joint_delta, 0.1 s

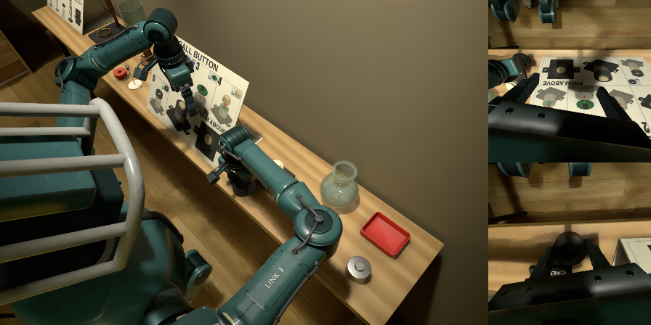R joints 86 -3 -94 82 -93 86 -108, 399 104 15, 0 0 -100, -24 97 0, 58. L joints 101 64 -71 109 106 -116 39, 386 309 234, 0 0 -100, 18 98 0, 110. Torso joints 255. Base. Camera 130 -321 817, 33 49 -81, 76 -64 -8

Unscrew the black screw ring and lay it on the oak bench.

R500500500500500500500514 B500500500
